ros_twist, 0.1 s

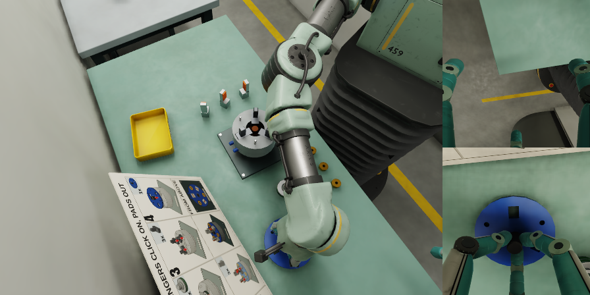R 598 47 28, 0 0 -100, -77 -64 0, 12, tips 0 -15 146, 10 7 146, -12 8 146. L 487 305 217, 0 0 -100, 0 -100 0, 142, tips 0 82 147, 71 -41 147, -71 -41 147. Base. Camera 731 3 689, -28 -34 -90, -68 73 -6

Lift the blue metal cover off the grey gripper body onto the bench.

right_twist: {linear: {x: -0.004, y: -0.009, z: -0.001}, angular: {x: 0.00, y: 0.00, z: 0.00}}
right_gripper: {position: 0.027}
right_thumb: {thumb_x: 0.000, thumb_y: 0.000, thumb_z: 0.000}
right_index: {index_x: 0.000, index_y: 0.000, index_z: 0.000}
right_middle: {middle_x: 0.000, middle_y: 0.000, middle_z: 0.000}
left_twist: {linear: {x: 0.000, y: 0.000, z: 0.000}, angular: {x: 0.00, y: 0.00, z: 0.00}}
left_gripper: {position: 0.142}
left_thumb: {thumb_x: 0.000, thumb_y: 0.000, thumb_z: 0.000}
left_index: {index_x: 0.000, index_y: 0.000, index_z: 0.000}
left_middle: {middle_x: 0.000, middle_y: 0.000, middle_z: 0.000}
cmd_vel: {linear: {x: 0.000, y: 0.000}, angular: {z: 0.00}}
